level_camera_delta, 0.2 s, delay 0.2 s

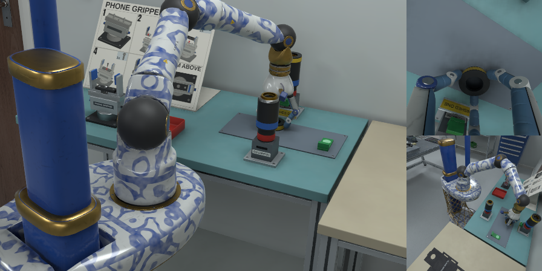R 225 746 1574, 0 100 -1, -88 0 47, 53, tips 0 -34 146, 29 17 147, -31 17 146. Base. Camera 1619, 1 45 89, 100 -2 0

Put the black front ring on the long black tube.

R500486500500500500484t500512496i486491494m514492495 B500500500
